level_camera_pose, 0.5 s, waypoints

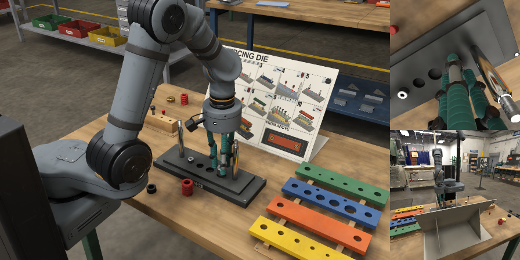R 55 622 804, 0 100 1, 91 0 -41, 26. Base. Camera 686, -2 53 85, 100 3 0
R514655451500600501591500459026 B500500500

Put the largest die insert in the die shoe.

R514658451500600501592500460018
